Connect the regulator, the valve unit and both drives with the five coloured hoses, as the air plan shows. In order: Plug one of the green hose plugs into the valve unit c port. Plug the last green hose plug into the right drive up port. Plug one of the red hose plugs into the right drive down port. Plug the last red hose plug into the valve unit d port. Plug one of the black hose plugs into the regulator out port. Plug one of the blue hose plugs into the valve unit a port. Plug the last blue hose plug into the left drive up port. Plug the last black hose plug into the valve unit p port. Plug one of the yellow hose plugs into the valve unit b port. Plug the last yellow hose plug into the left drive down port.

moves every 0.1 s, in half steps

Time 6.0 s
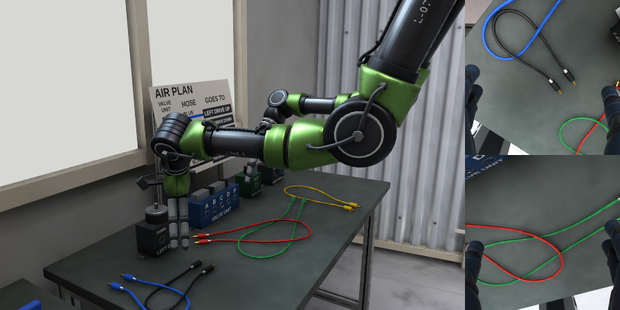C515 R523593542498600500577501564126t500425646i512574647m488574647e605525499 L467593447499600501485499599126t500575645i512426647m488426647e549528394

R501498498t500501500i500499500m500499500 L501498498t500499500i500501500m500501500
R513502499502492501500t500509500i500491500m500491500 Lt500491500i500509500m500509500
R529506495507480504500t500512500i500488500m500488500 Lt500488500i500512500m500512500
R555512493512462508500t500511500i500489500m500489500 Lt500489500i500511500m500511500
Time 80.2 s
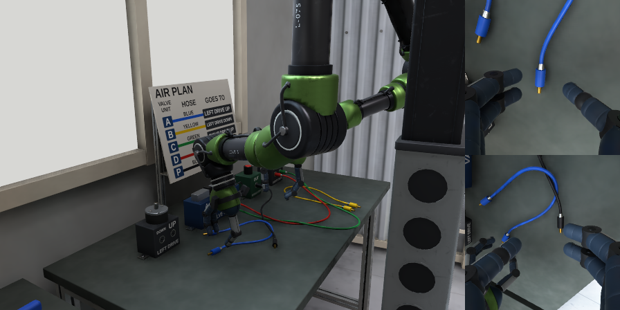C515 R529591501469595496595530490045t500468646i512531647m488530646e639512527 L488614480487597520565524428042t500530646i512471647m488471647e531530412

L485528516475496484500t500495500
L484534518470496480500t500495500i500505500m500505500
L486536515475498484500t500495500i500505500m500505500
L493534507482500488500t500494498i500504499m500504499
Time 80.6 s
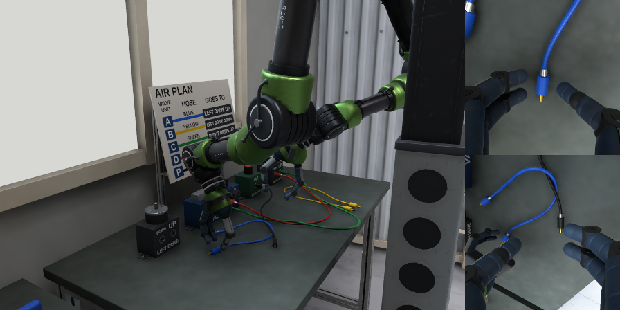C515 R529591501469595496595530490045t500468646i512531647m488530646e638512527 L486620483497600505568505427030t500524646i512477647m488477647e521529426

L497530501488500492500t500498500i500502500m500502500
L501526498493500496500t500493498i500505499m500505499
Lt500501500i500499500m500499500
Lt500502501i500500501m500500501
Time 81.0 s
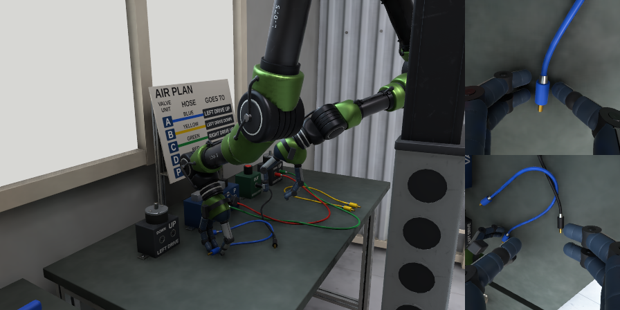C515 R529591501469595496595530490045t500468646i512531647m488530646e638512527 L486624483500600501568500427022t500519644i512480646m488480646e517527433

Li500499501m500499501
Lt500498501i500503501m500503501
L501502498t500496500i500505500m500505500
Lt500495500i500506500m500505500
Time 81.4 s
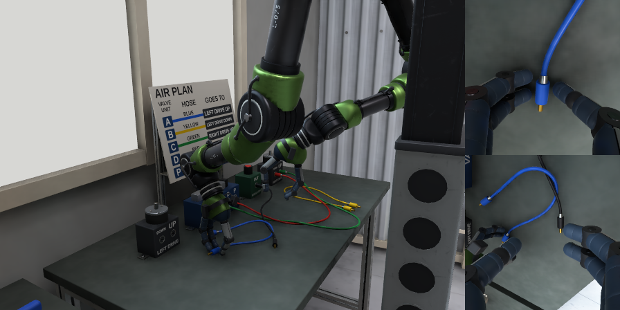C515 R529591501469595496595530490045t500468646i512531647m488530646e638512527 L486624483500600501568500427020t500519645i512482647m488482647e517527433

Lt500495500i500506500m500506500
Lt500495500i500505500m500505500
Lt500495500i500506500m500505500
Lt500495500i500506500m500505500
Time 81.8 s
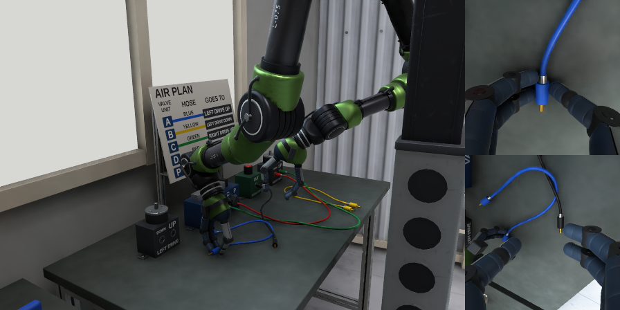C515 R529591501469595496595530490045t500468646i512531647m488530646e638512527 L486624483500600501568500427011t500515646i512488647m488486647e517527433

Lt500501500i500506500m500501500
Lt500495498i500504498m500504498
Lt500485493i500510495m500511495
Lt500476488i500516492m500518492
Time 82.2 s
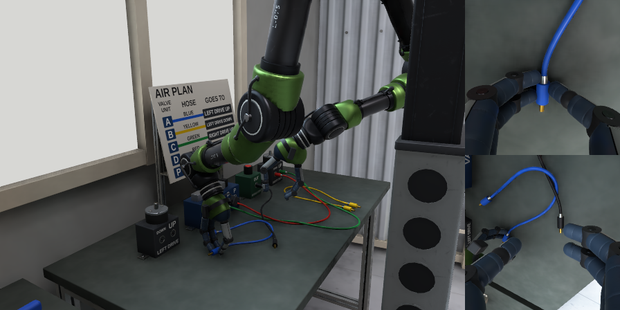C515 R529591501469595496595530490045t500468646i512531647m488530646e638512527 L486624483500600501568500427008t500514645i512490646m488488646e517527433

Lt500475487i500519491m500519491
hold
hold
L501488496510500507500
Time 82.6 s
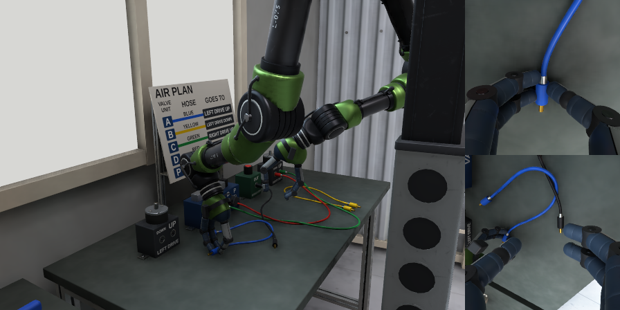C515 R529591501469595496595530490045t500468646i512531647m488530646e639512527 L486624483500600501568501427007t500513644i512490646m488488646e517527433

L500472493520500513500
L498456482527500520500
L494448470529502521500
L482456443518506519500
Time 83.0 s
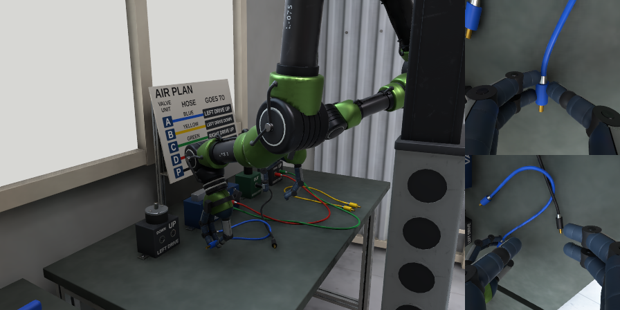C515 R529591501469595496595530490045t500468646i512531647m488530646e638512527 L485617480489598516567519428007t500512644i512490646m488488646e525530420

L472468422505510515500
L463478407494510513500
L461482403491510511500
L460484400489510510500
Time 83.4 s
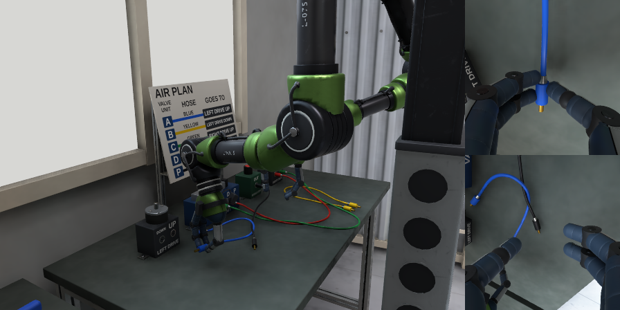C515 R529591501469595496595530490045t500468646i512531647m488530646e639512527 L479613464483597515561522424007t500512644i512490646m488488646e533530410

L460486400487512508500
L462486401486512510500
L462486401486510510500
L462486401486510510500
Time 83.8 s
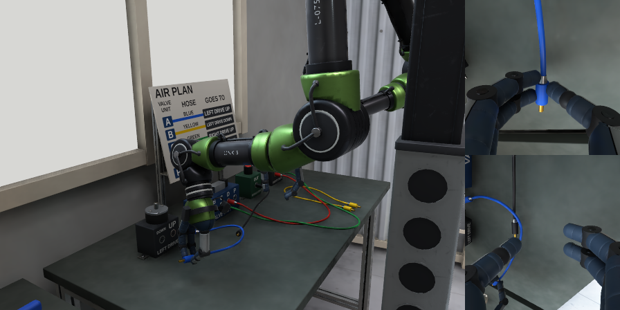C515 R529591501469595496595530490045t500468646i512531647m488530646e639512527 L472611447479597509554520418007t500512644i512490646m488488646e540529406

L460484400487510508500
L460484400487510508500
L459484402487510508500
L462486401486510510500
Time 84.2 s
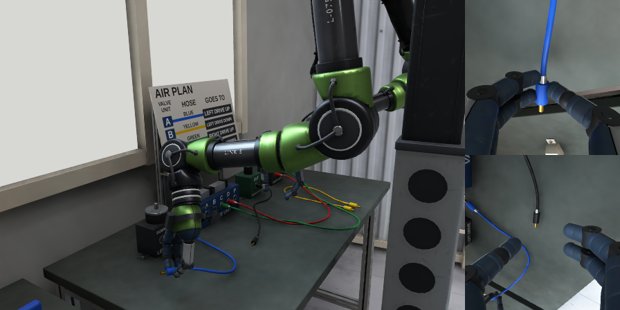C515 R529591501469595496595530490045t500468646i512531647m488530646e639512527 L465608429475597504548516414007t500512644i512490646m488488646e545528406

L459486402485512509500
L459486402485512509500
L461486403486510507500
L462486404486510507500
